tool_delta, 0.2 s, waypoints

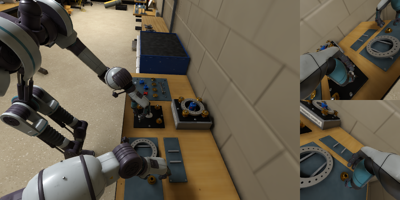R 71 689 268, -1 100 0, 98 1 17, 46, tips 21 25 153, 33 91 154, 9 91 154. L -4 666 608, -1 100 0, -97 -1 25, 10, tips 22 -40 153, 33 -70 154, 8 -70 155. Base. Camera 1554, 6 66 75, 100 -8 0

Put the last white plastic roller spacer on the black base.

R500500499500500500501t500500500 L500500507501500500490t499493498i500504499m500505498 B500500500
